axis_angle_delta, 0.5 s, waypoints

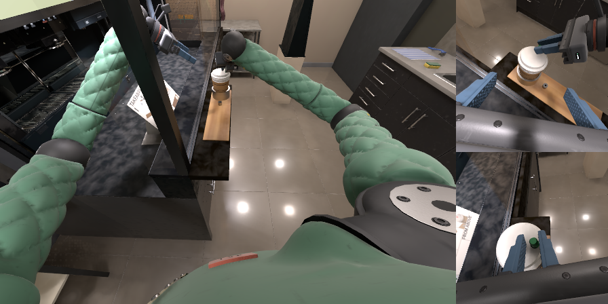R 888 -311 1234, 74 -14 -65, -19 -98 0, 21. L 899 -149 1306, 2 -77 -64, -100 -3 0, 110. Base. Camera 140 -32 1571, 59 -23 -77, -36 -93 0

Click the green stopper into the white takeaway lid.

right position: -1.0 0.2 1.1; rotation: 0.86 -0.50 0.12 0.1; gripper: 3.5
left position: 0.0 0.0 0.0
base: 0.0 0.0 0.0
